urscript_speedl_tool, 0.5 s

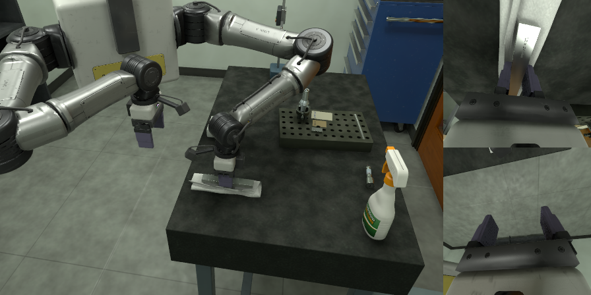R -191 534 749, 0 100 0, -16 0 -99, 80. L 7 692 739, 0 100 1, 20 -1 98, 24. Base. Camera 722, -1 62 79, 100 1 0

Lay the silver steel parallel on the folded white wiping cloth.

speedl(in_tool([0.000, 0.000, 0.000, 0.00, 0.00, 0.00]), a=5) # right
rq_move(38) # right
speedl(in_tool([0.001, 0.001, 0.020, 0.00, 0.00, 0.00]), a=5) # left
rq_move(254) # left
set_base([0.000, 0.000, 0.000])
